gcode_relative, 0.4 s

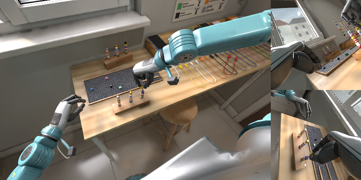R 440 -223 116, 0 -1 -100, 77 64 0, 1, tips 15 36 125, 16 58 126, 7 45 65. L 519 22 55, 50 -64 -59, -54 30 -79, 2, tips 15 -38 124, 21 -55 125, 4 -56 125. Base. Camera 165 -36 525, 52 -29 -80, -49 -87 0

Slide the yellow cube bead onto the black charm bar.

T1 G91 G1 X0.1 Y-4.7 Z-3.7 A0.0 B0.0 C0.0 S0.0
T2 G91 G1 X0.0 Y0.0 Z0.0 A0.0 B0.0 C0.0 S2.3
